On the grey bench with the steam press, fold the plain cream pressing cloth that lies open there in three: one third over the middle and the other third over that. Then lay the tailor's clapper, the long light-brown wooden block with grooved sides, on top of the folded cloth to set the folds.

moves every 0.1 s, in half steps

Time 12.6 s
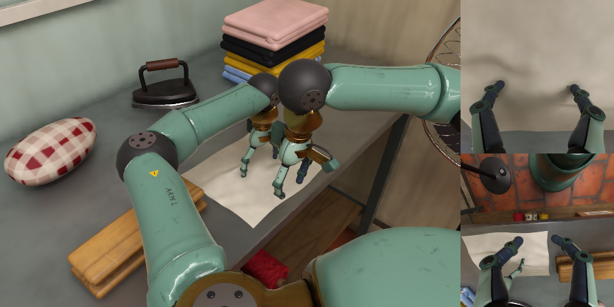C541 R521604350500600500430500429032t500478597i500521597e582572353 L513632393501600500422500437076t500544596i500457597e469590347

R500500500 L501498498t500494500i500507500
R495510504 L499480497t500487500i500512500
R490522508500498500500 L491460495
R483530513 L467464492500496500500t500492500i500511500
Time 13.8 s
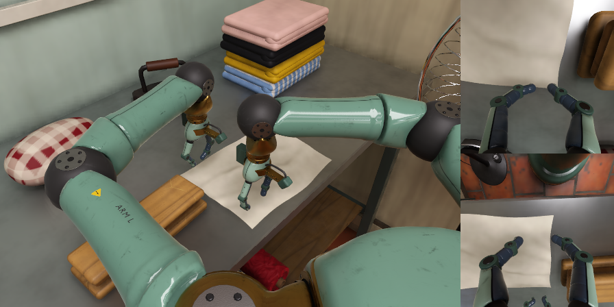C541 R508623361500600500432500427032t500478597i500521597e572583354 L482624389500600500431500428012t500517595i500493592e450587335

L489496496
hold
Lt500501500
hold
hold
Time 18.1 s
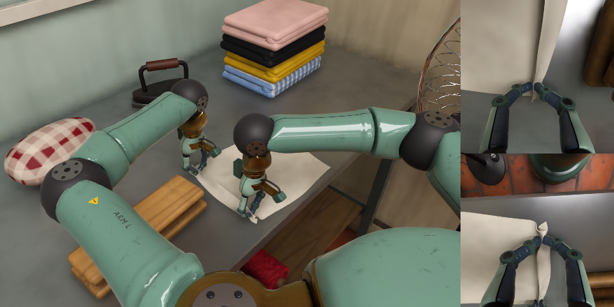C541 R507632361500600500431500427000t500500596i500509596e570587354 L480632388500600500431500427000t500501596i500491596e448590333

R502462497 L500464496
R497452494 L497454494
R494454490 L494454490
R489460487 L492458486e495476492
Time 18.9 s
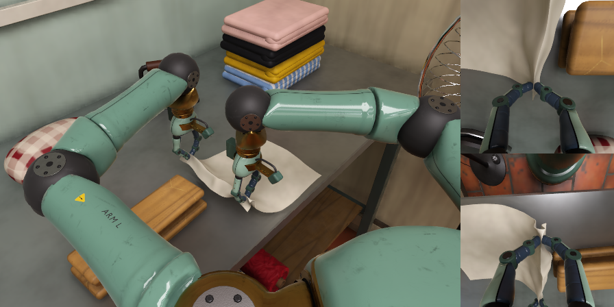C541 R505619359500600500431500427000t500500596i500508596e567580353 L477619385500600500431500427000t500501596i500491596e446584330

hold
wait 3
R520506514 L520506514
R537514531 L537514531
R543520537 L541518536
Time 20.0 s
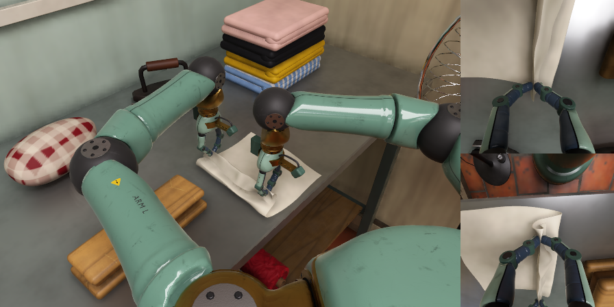C541 R515625368500600500431500427000t500500596i500508596e577585355 L487625395500600500431500427000t500501596i500491596e457587340

R515526509 L514526511
R510520503 L509520505
R504516500 L504514500
L502508497
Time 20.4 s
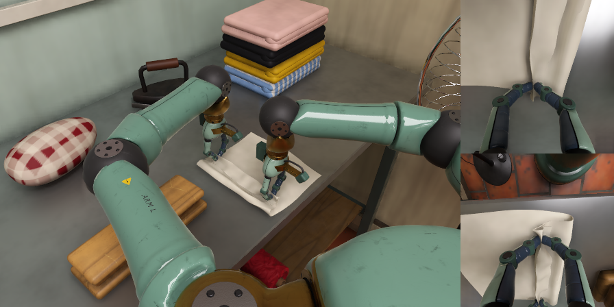C541 R518630371500600500431500427000t500500595i500508596e579587355 L490631397500600500431500427000t500501596i500491596e459589342

L502502497
hold
R501502498
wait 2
R503500499t500512493i500482491 L503496499t500488493i500520490
Rt500499501i500494499 Lt500501500i500508498
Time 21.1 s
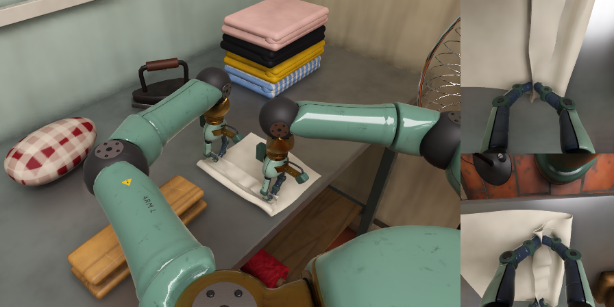C541 R518631371500600500431500427000t500500595i500508596e579588355 L490631397500600500431500427000t500501596i500491596e459589342

R503498499t500472506i500520505 L503496499t500528506i500482505
R504496500t500456502i500539501 L504494500t500543502i500462501
R506490501t500457498i500540499 L506488501t500545497i500460499
R507484504t500471494i500533493 L508486502500502500500t500536490
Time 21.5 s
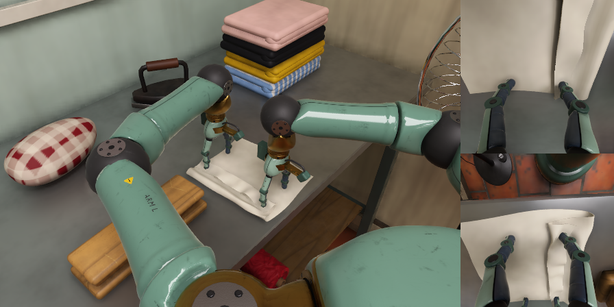C541 R518630372500600500431500427066t500461600i500538600e579587355 L491630398500600500431500427066t500539600i500462600e460589342

R510474511499496502500t500489496i500514495 L511474504503506499500t500515494
R514468515501490503500i500504499 L513466501503510499500t500502499
R511474516500478507500t500501500i500499501 L510474492502524501500t500496502
R505486515500466512500e512496500 L503486483504538500500t500496502
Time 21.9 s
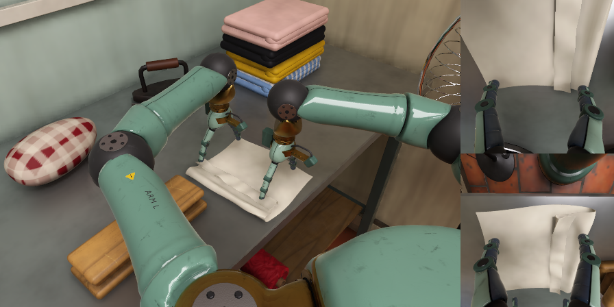C541 R520625375497600499438498421083t500450596i500551596e581585355 L493625398500600501424501435083t500552595i500451597e461587343

R501492514501458514500 L499490478507546500500e481494489
R500492516501458514500i500499500 L499492478506546501500
R500494516500458512500i500499500 L500494477504546500500
R498496515500458512500 L501494475505546499500
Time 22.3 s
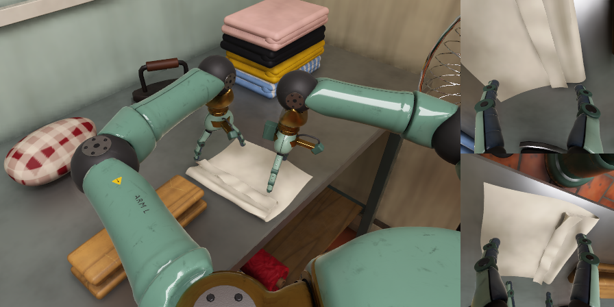C541 R520624379488599497467493406083t500451596i500549597e583586355 L492623394502600505406503465083t500550596i500451597e456586339

R495498513501458514500 L504496474507546500500
R491500511501458514500 L505498475506544501500
R489500510499458513500 L506498478504544500500
R488500509500458512500 L506500478504546500500
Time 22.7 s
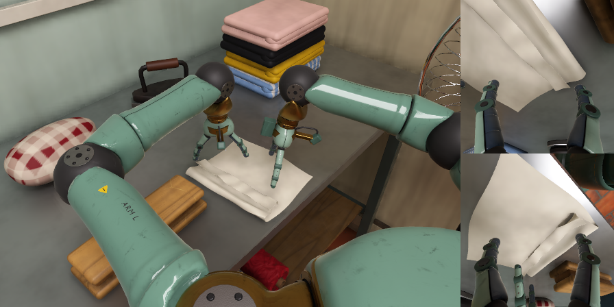C541 R518623382480598492495491401083t500451596i500549597e582589355 L493623390504600509400504495083t500550596i500451597e452587336

R483502509502458513500 L509502477504546500500
R482502508501458514500 L510502478504546500500
R480504507501458514500 L510502478507544500500e490498489
R478504506501458514500 L512502477507544500500
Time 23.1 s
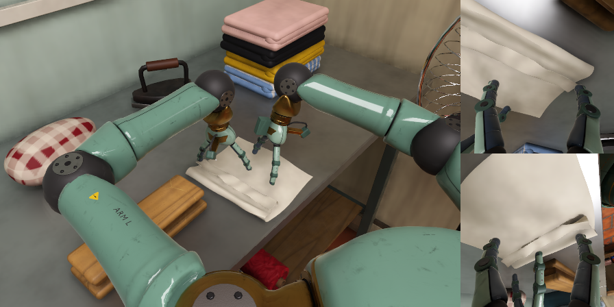C541 R513624384474595484532493405083t500450596i500549597e576591355 L495624385508599511406504534083t500550596i500451597e449587333

R478504506499458513500 L512504477504546500500
R478506506500458512500 L513506478504546500500
R479504504502458513500 L513504478506546501500
R480504502502462513500 L510504478504542500500
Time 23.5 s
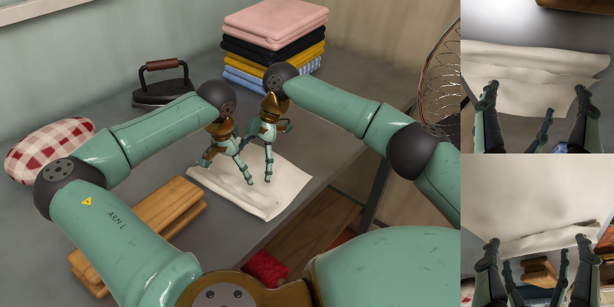C541 R508626386471593476557497418083t500450596i500549597e567592354 L497625381511599512421502561083t500550596i500451597e447588331

R488502500499476509500 L506502485503526499500
hold
hold
hold
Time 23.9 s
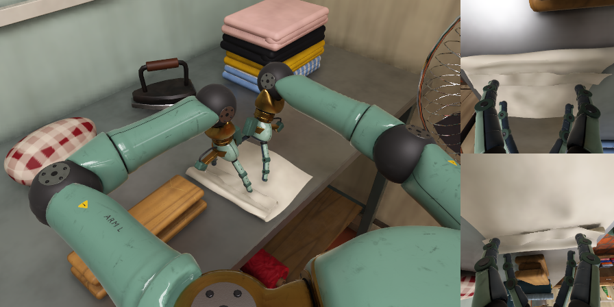C541 R506626386470591471569500427083t500450596i500549597e562592353 L498626379513598512432501573083t500550596i500451597e446589330

hold
hold
hold
R505498496
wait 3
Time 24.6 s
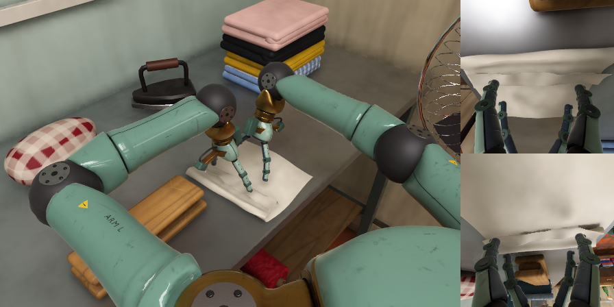C541 R506626386470591472569500427083t500450596i500549597e563592353 L498626379513598512432501573083t500550596i500451597e446589330

R491502483 L509508480506494494500
R481506473501498498500 L517518464513490489500
R478508471501496498500 L517522459514490488500
R480510474502496501500 L516520465512492488500
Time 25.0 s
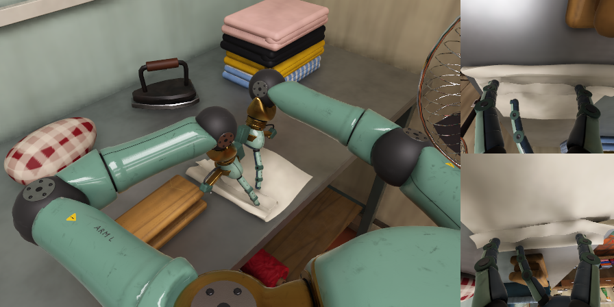C541 R501628382472592471570499429083t500450596i500549597e562593352 L501630372520596521427500568083t500550596i500451597e442591326

R486514480502494501500 L509518480
R492516486500494500500 L505516491
R498516492
R503512495 L501502498500500500500
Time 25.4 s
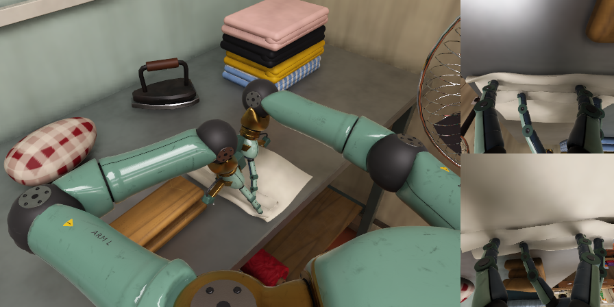C541 R500632380472592471572500431083t500450596i500549597e560595352 L501632370521595523426500568083t500550596i500450597e441593324

R504506498 Lt500499501i500501500
hold
R502500497
hold
R503500499
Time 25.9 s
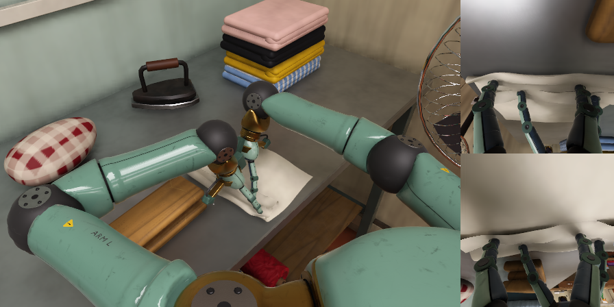C541 R500632379472592471572500431083t500450596i500549597e560596352 L501632370521595523426500568083t500550596i500450596e441593324

R506500501501500498500
R510502506504500498500e499490502 Lt500499500
R514502511505502496500t500501501 Li500502501
R516500512506504494500
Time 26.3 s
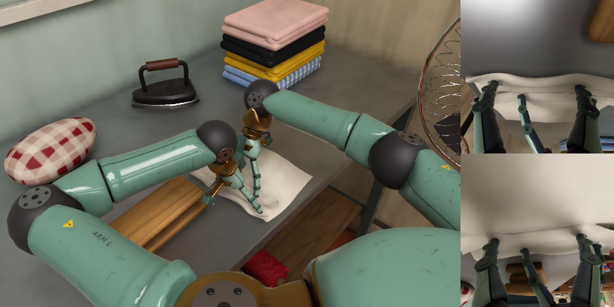C541 R501632381474593473572500431083t500450596i500550596e561594352 L501632370521595523426500568083t500550596i500450596e441593324

R516500512506504494500
R516502512506502494500 Lt500498501
R518502513504502493500 Li500502501
R516500512504504493500i500498501
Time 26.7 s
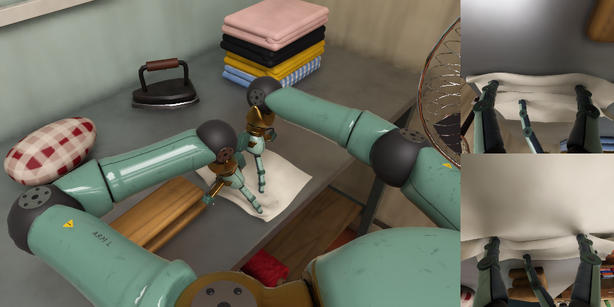C541 R504632384477595477571500429083t500450597i500550596e561593352 L501632371521595523427500568083t500550596i500450597e441593324

R516502512506504494500
R518502513506504494500i500499500
R518498513506506494500 Li500502501
R518492513505508491500
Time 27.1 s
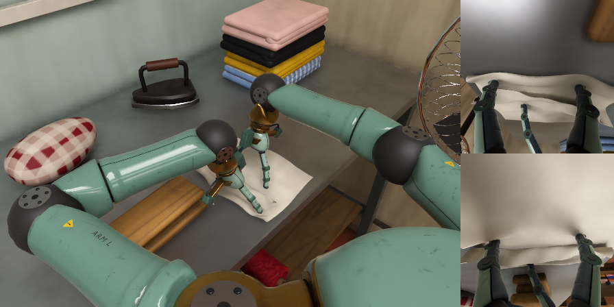C541 R507632388481596482568500427083t500450597i500549597e562592352 L501632371521595523427500568083t500550596i500450597e441593324

R516478512505514491500t500501500
R515468509507518492500 Lt500498501
R511476504506512494500t500500499i500501500
hold
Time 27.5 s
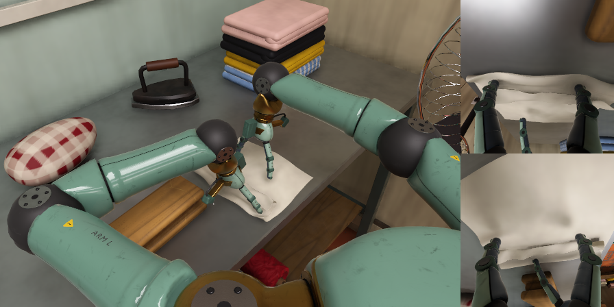C541 R509627390484598487561500421083t500451596i500549597e563589353 L501632371521595523426500568083t500550596i500451597e441593324

Rt500499500
hold
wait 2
R485496482497496505500
R465494468492490509500
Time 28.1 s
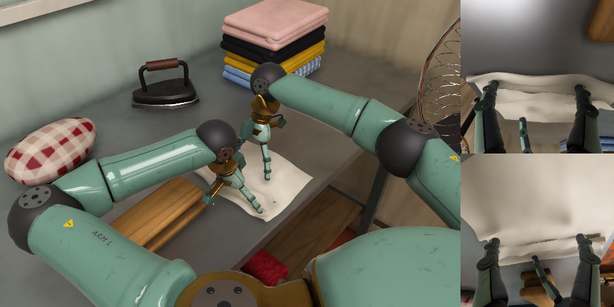C541 R506627388482597485563500422083t500450597i500550597e563589353 L501632371521595523426500568083t500550596i500451597e441593324

R460496462492486509500
R461498463492488509500
R467502466491492511500
R473510470491498511500 Li500503501
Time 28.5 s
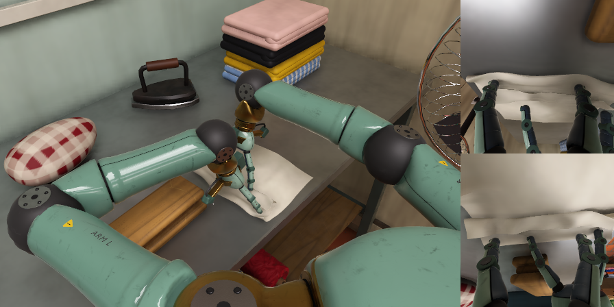C541 R498627381476594477569500427083t500450597i500550597e558591351 L501632371521595523426500568083t500550596i500451597e441593324

R484516479493500508500
R493518489 Lt500497500
R499514495499500502500
R504510498
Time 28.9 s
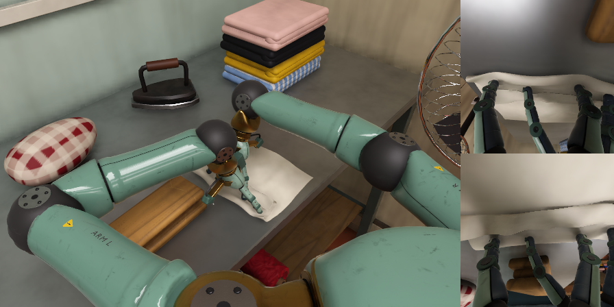C541 R496631379474593475569499427083t500450597i500550597e557594351 L501632371521595523426500568083t500549596i500450597e441593324

R507504500 Lt500498501
R508500502501500498500
R510500503
R510498503503500499500
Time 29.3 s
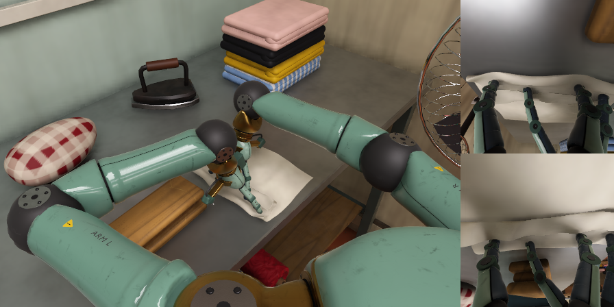C541 R497632380475594475569499427083t500450597i500550597e557594351 L501632370521595523426500568083t500549596i500451597e441593324

hold
Lt500499501
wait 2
R506498501502500497500
R510494503507500492500
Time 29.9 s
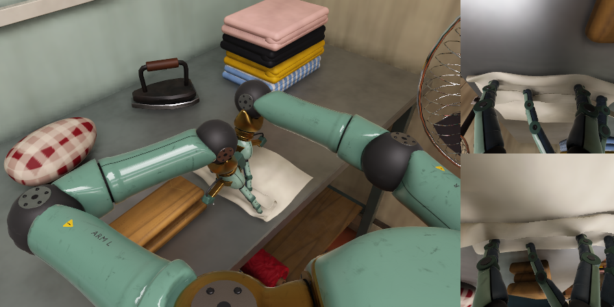C541 R497632380475594476569500427083t500450597i500550597e558594351 L501632370521595523426500568083t500549597i500451597e441593324

R511490504508500491500
R511486504509500489500
R512484507512500488500
R514488508514500488500
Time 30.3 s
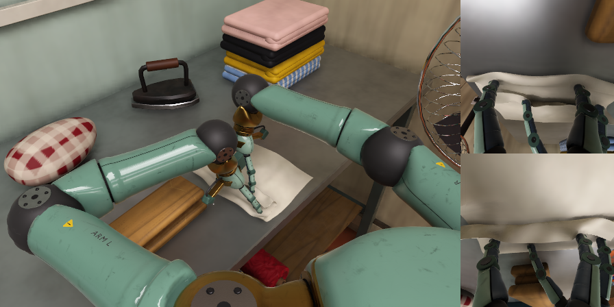C541 R500629382484597483568499427083t500450597i500550597e557591351 L501632370521595523426500568083t500549597i500451597e441593324

R517494510513500487500
R519498511512500488500
R518504513510500492500 Lt500499500
R518508513507500492500 Lt500500501
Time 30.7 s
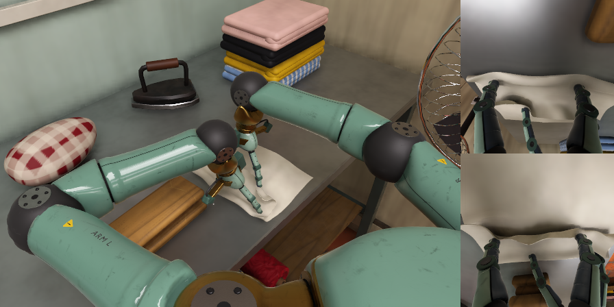C541 R503629386492599492568499427083t500450597i500550597e557589351 L501632370521595523426500568083t500549597i500451597e441593324

R520508514506500494500
R520502514505502496500 Lt500499500
R520486514504510498500 Lt500499500
R517470510504516498500 L501502498
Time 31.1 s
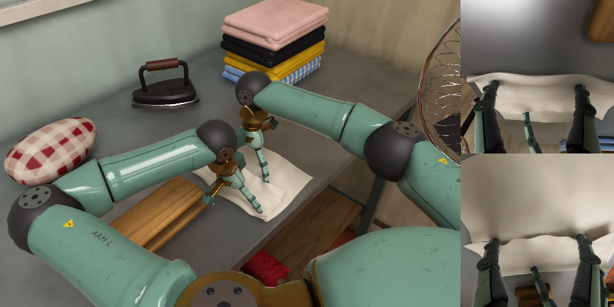C541 R507629389496600496566499425083t500450597i500550597e558589351 L501632370521595523426500568083t500550597i500451597e441593324

R511476504501512498500 Lt500499500
R505490499
hold
hold
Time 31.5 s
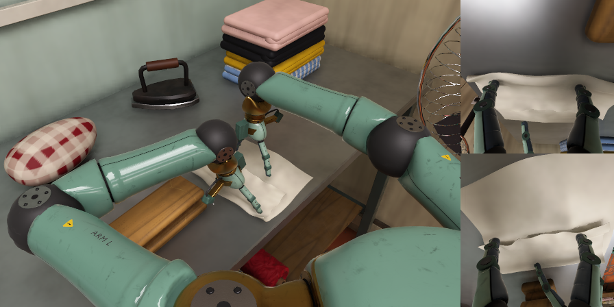C541 R508626390497600496562499421083t500450597i500550597e558587351 L501632370521595523426500568083t500550596i500451597e441593324

R517492494500518500500t500504500i500494500e522490506 L502478501t500495500i500507501
R532486489501538498500t500512500i500488500 L500458504500494500500t500487500i500512500e505480508
R535488488501542498500i500488500 L500462516496478500500t500488500i500511499
R530490488500540500500t500510499i500489499 L495476527491464499500t500490500i500509499
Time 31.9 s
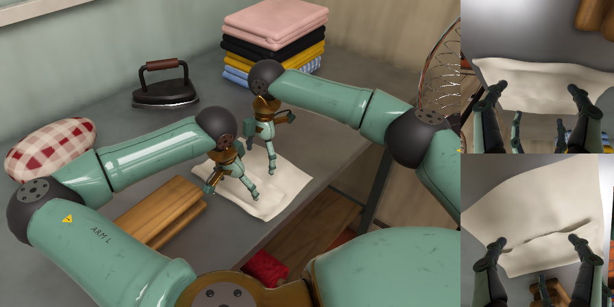C541 R513624389497600498543499410068t500460597i500539597e566585353 L501626372520595523421502562066t500539596i500462597e442590325

R529494490500540500500t500507500i500489500 L494486534490458501500t500493500i500510500
R528494491501540498500t500506500i500488500 L495488536490456501500t500495500i500512500
R528494491499538497500t500505500i500488500 L494490538491454499500t500495500i500512500
R529494490499538497500t500505500i500495500 L494490538491454499500t500495500i500505500
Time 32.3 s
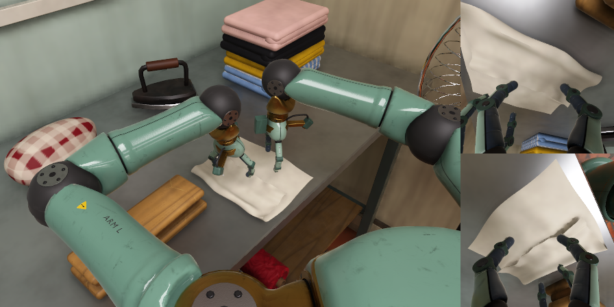C541 R519623388497600498514499401047t500468597i500526597e574585355 L499624381513597521405506532046t500532597i500474597e446589331

R529496490501538498500t500506500i500495500 L495490536490456501500t500493500i500504500
R527496490500538500500t500508500 L497492536490456501500t500492500
R523496493500538500500t500498500i500496500 L499494537491456499500t500501500i500506499
R520496493501536498500t500505499i500488497 L503496539491456499500t500494499i500515497e536490530
